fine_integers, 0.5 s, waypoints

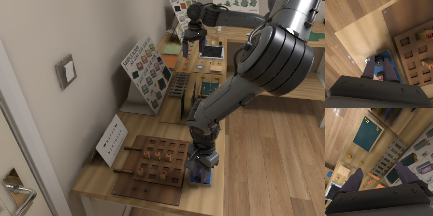R 340 -271 210, 0 0 -100, 71 71 0, 94. L 239 370 38, 0 1 -100, 81 -58 0, 25. Base. Camera 238 953 735, 18 -79 -58, -98 -20 -2
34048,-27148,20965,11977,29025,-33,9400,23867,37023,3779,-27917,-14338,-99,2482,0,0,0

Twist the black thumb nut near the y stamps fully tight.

34045,-27209,20983,11977,29025,-39,9400,23908,34789,3778,-27978,-14257,-42,46,-6,0,-1
